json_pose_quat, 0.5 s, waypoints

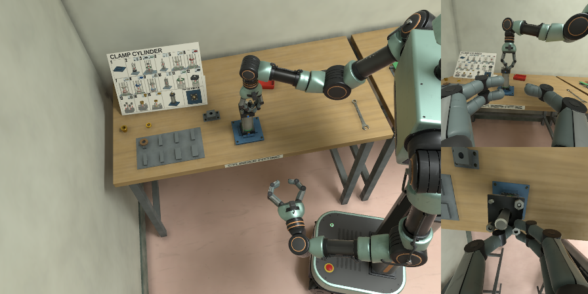R 593 -240 1041, 0 0 -100, -87 -49 0, 2, tips 0 -11 145, 12 8 146, -12 9 147. L 422 94 1080, 37 -92 11, -93 -37 0, 29, tips 0 24 129, 12 -23 131, -12 -23 131. Base. Camera 395 754 2317, 19 -52 -84, -97 -21 -9
{"right": {"position": [0.593, -0.240, 1.041], "rotation": [0.000, -0.864, 0.504, 0.002], "gripper": 0.002, "thumb": [0.000, -0.011, 0.145], "index": [0.012, 0.008, 0.146], "middle": [-0.012, 0.009, 0.147]}, "left": {"position": [0.422, 0.094, 1.080], "rotation": [0.418, 0.554, -0.375, 0.615], "gripper": 0.029, "thumb": [0.000, 0.024, 0.129], "index": [0.012, -0.023, 0.131], "middle": [-0.012, -0.023, 0.131]}, "base": [0.000, 0.000, 0.000]}

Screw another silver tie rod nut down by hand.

{"right": {"rotation": [0.002, -0.797, 0.604, -0.001], "gripper": 0.006, "thumb": [0.000, -0.013, 0.145], "index": [0.012, 0.011, 0.146], "middle": [-0.012, 0.011, 0.147]}, "left": {"index": [0.012, -0.022, 0.131], "middle": [-0.012, -0.023, 0.130]}}
